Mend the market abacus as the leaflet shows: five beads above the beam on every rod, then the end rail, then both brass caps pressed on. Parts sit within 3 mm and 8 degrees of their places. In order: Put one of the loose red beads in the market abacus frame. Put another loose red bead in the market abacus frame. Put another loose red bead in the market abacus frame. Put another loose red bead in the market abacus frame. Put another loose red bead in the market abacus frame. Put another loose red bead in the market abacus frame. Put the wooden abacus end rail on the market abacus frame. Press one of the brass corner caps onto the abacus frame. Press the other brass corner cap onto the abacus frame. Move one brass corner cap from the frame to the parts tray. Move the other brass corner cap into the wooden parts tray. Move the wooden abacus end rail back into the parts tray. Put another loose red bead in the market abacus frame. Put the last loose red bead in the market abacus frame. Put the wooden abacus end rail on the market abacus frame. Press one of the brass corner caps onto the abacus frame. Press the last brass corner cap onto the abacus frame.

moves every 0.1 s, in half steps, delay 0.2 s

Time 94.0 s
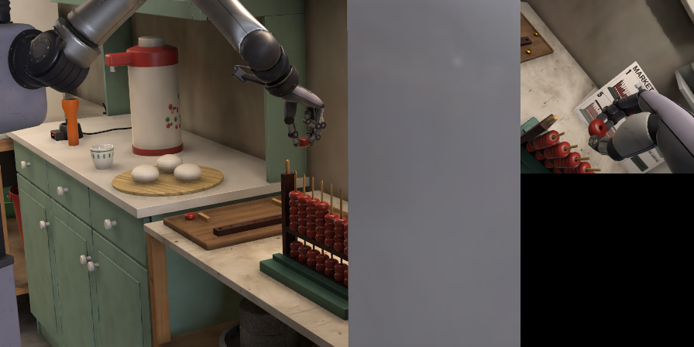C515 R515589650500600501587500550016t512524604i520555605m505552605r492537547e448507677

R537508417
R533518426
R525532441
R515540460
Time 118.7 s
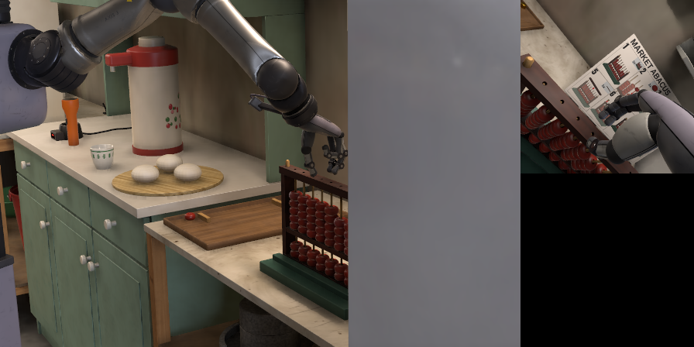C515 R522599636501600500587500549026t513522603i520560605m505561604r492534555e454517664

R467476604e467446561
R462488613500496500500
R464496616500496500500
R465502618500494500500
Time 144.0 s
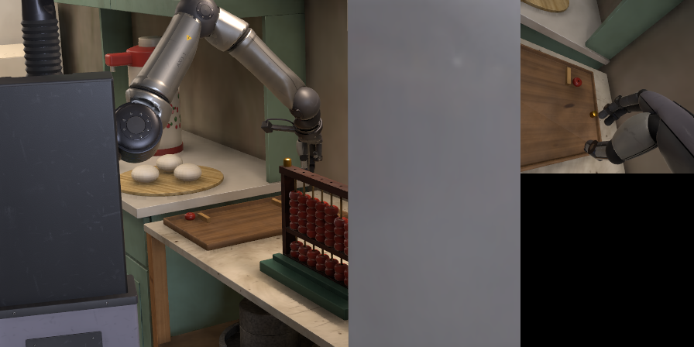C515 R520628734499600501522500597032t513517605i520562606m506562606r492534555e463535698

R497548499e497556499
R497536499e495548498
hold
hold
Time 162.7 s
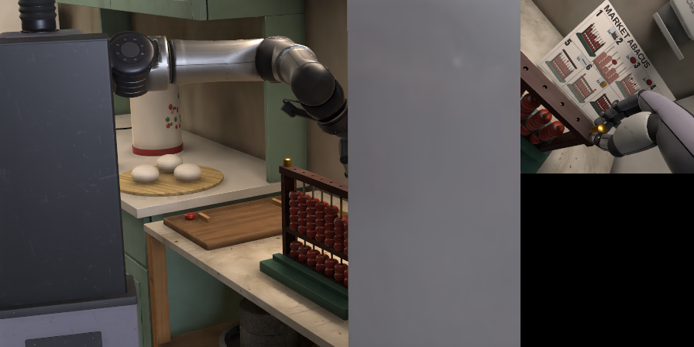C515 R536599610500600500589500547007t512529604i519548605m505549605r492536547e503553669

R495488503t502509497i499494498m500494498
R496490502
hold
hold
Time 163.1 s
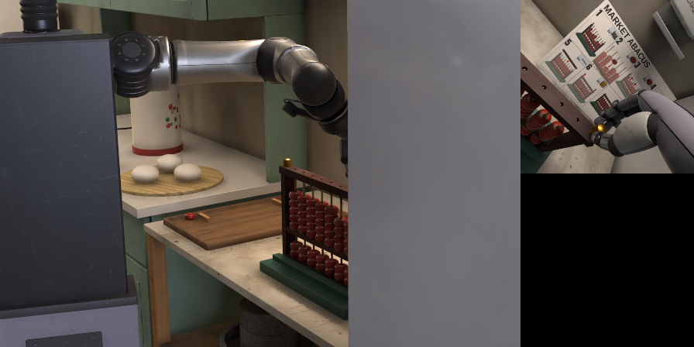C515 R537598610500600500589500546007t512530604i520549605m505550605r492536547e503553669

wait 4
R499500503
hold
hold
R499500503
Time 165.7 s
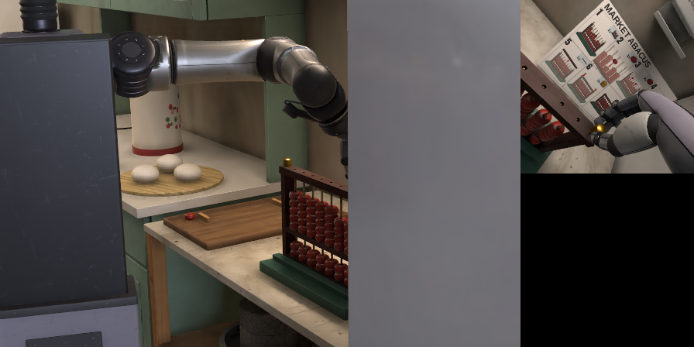C515 R537599610500600500589500546007t513529604i520548605m505549605r492536547e503553669

R496508502
R496508502
R496508502
R496508502
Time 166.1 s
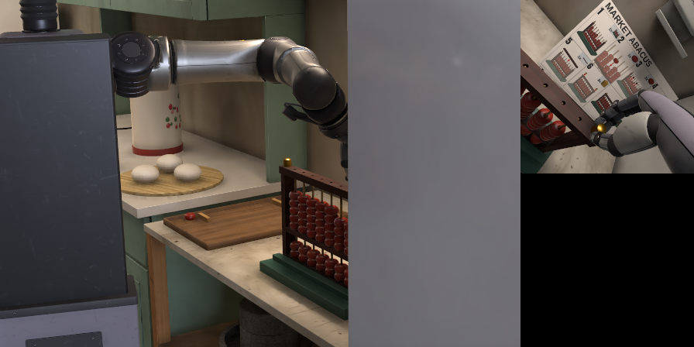C515 R537600610500600500589500546007t513529604i519548605m506550605r492536547e503553669

R498510501t502517494m499492496
R498512501t503519493i498490496m499491496
R498514501t503520492i498489496m499490496
Rt503520492
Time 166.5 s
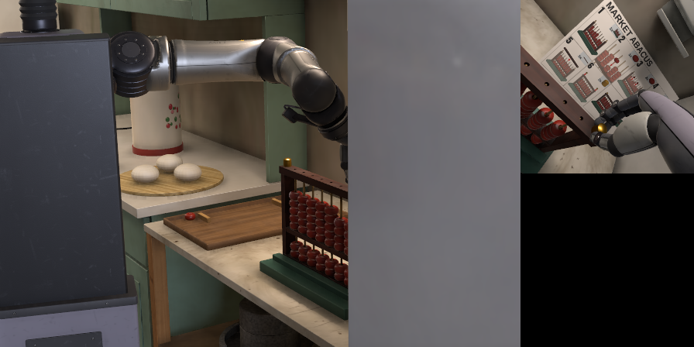C515 R537601610500600500589500547007t513529604i519548605m506550605r492536547e503553669

R498512501
hold
hold
R498508501t503515495i499492497m500492497
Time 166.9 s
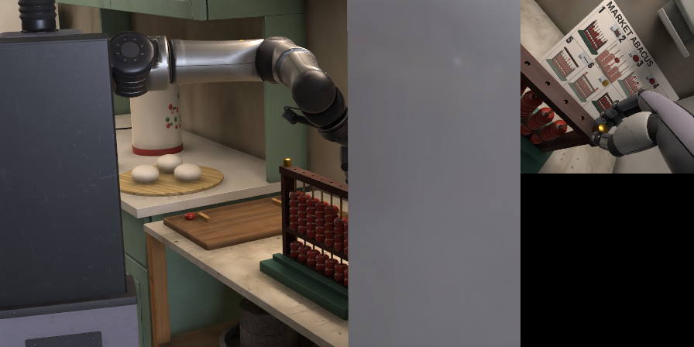C515 R537602611501600500589499547006t512530604i519548605m505550605r492536547e503554669

R498506501t502512497i499494498m500494498
R498502501t502509497i499496498m500495498
R498498501t501507498i499497499m500496499
R496496500t501507498i500498499m500497499
R496494500t501506498m500498499r500500501
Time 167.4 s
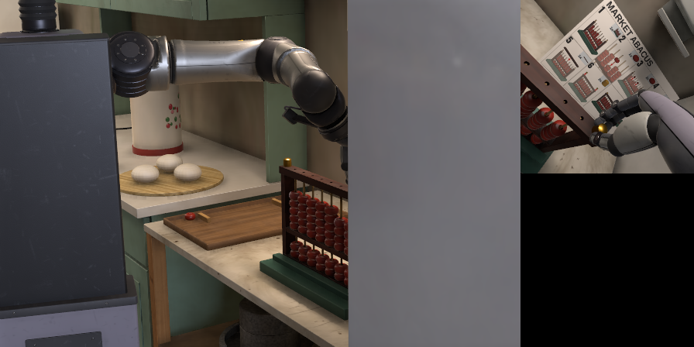C515 R537602611500600500589500546007t512528605i519548605m505549605r492536547e503554669

R496492502t501505498i500498499m500498499r500500502
R496490502t501504499r500499502
R496488502r500499502
R496486502r500499502
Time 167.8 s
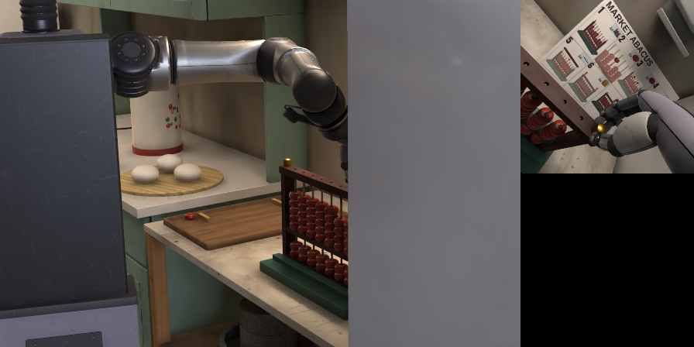C515 R537601610500600500589500546008t513528604i520549605m505550605r492536548e503554669

R496486502
R496486502t500504499r500500502
Rm500498499
Ri499498499
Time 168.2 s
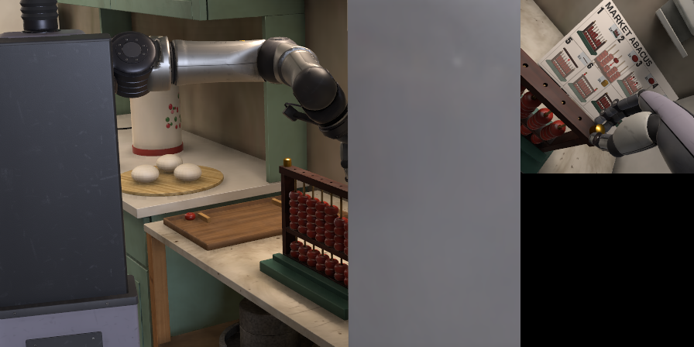C515 R537600610500600500589500546009t513528605i520549605m505550605r492535550e503553669

hold
hold
R498500501i500499500
hold
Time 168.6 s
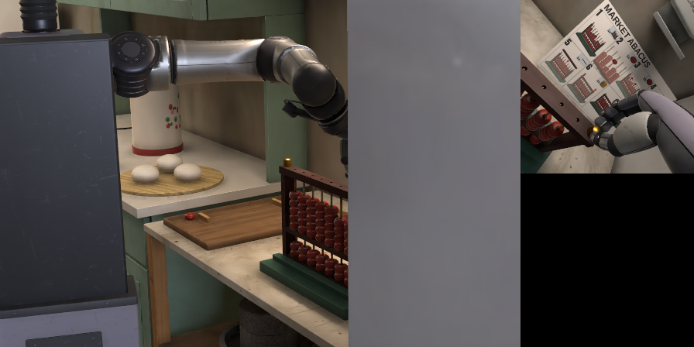C515 R537599610500600500589500546006t513530604i520548605m506550605r492535552e503553669

Rt500501500
Rm500499500
Rt500499500i500501500m500501500
Rt500498500i500503500m500503500
Rt500496500i500504500m500504500
Rt500495500i500505500m500505500
Rt500487500i500514500m500512500r500499502
Rt500480500i500521501m500519500r500499503
Rt500474500i500526501m500524500
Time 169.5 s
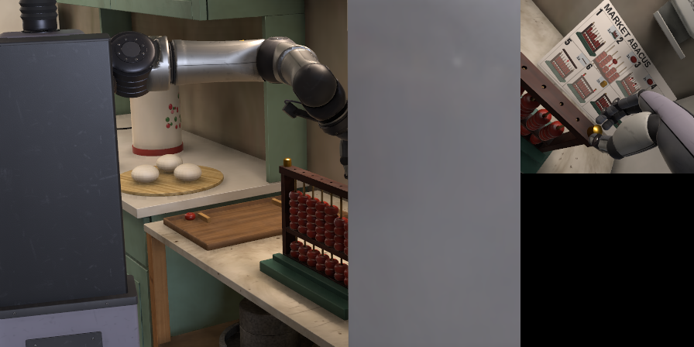C515 R537599610500600500589500546015t513525604i520552605m506555605r492535552e503553669

Rt500473499i500527499m500526500r500500502
Rt500480499m500519500
hold
hold
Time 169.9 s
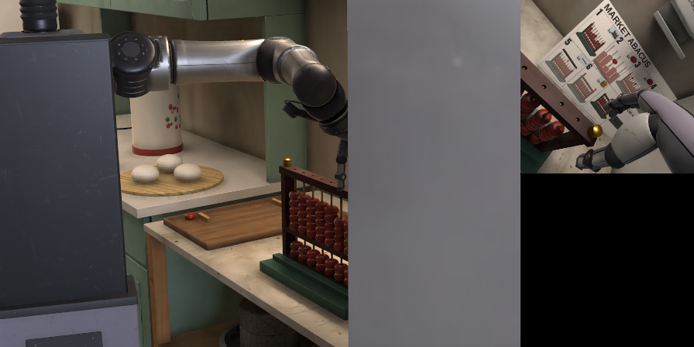C515 R537599610500600500589500546074t513496605i520584605m506583606r492534555e503553669

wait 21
Re500500500
Re500500500
Re500500500
Re500500500
Re500500500
Re500500500
Re500500500
R496492502e500500500
R496486502e500498500
R496476502e500498500
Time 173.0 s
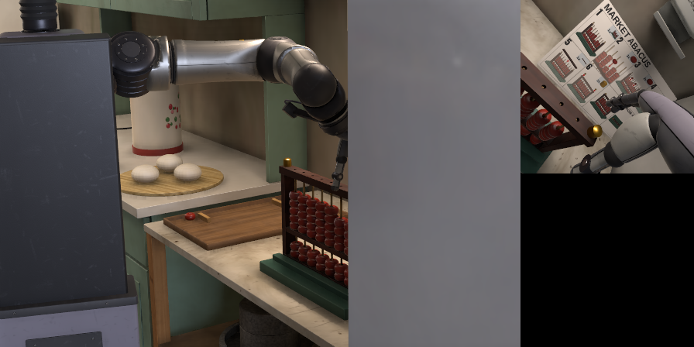C515 R537599610500600500589500546080t513489603i520589604m506589605r492534555e503553669

R498470501e500498500
R498462501e501498497
R498456501e501498497
R498448501e500498496
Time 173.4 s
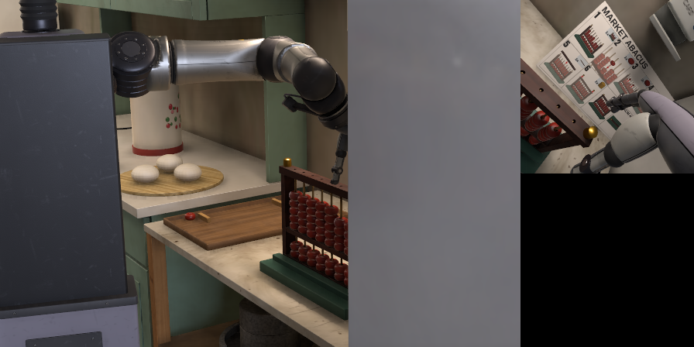C515 R537596610500600500589500546080t513489603i520589604m506589605r492534555e503553669

R497440504e502498495
R494432506e500496496
R487428509e501496497
R480432513e501494502
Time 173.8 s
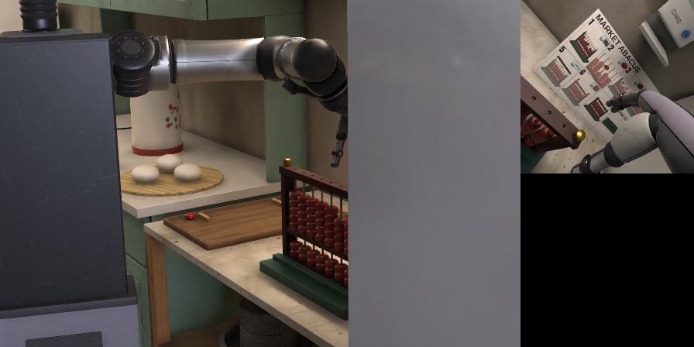C515 R537588610500600500589500546080t513489603i520589604m506589605r492534555e503553669

R474442514e498492510
R468450517
R459456522e495470532
R447460528
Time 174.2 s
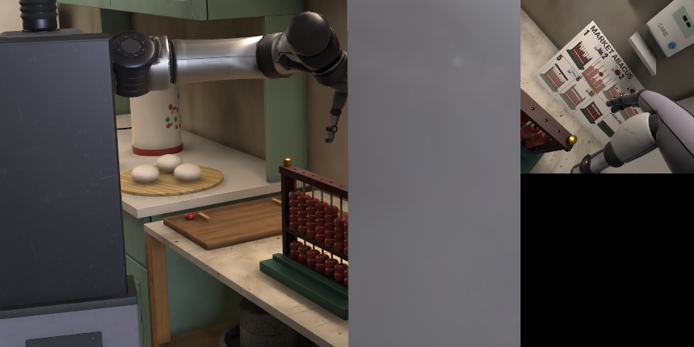C515 R534578612500600500589500546080t513489603i520589604m506589605r492534555e503552669

R437466536e488452550
R427472541e483458554
R425482542e480472556
R430486539e479482550
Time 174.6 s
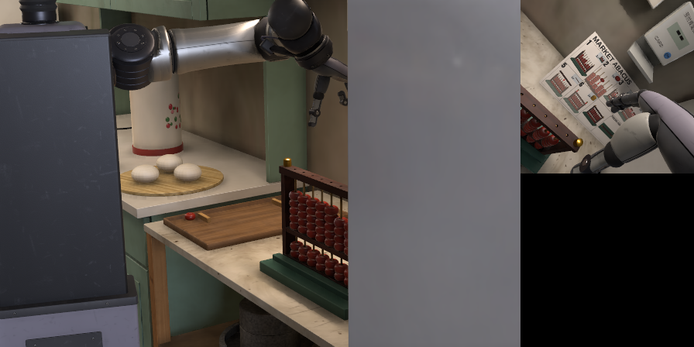C515 R527572616501600500589500546080t513489603i520589604m506589605r492534555e502544674

R440490532
R454492524e449380527
R468496517e449384520
Re451394515
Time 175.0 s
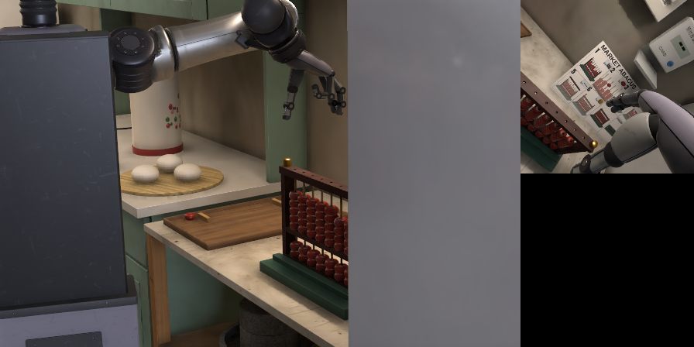C515 R516570622501600500589500546080t513489603i520589604m506589605r492534555e500538681

Re451400515
Re451400515
Re451400515
Re451400515
Re451400515
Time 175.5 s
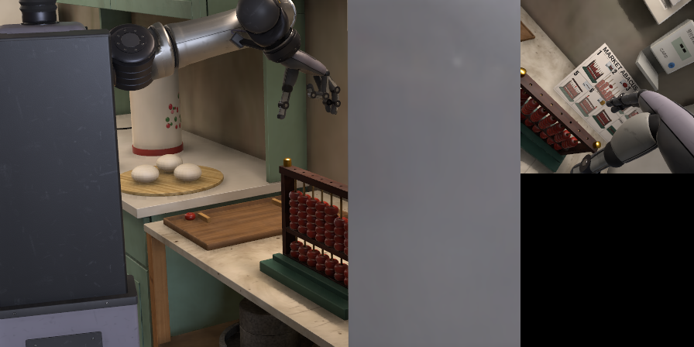C515 R515570622500600500589500546080t513489603i520589604m506589605r492534555e499536681

R488500511
hold
hold
hold
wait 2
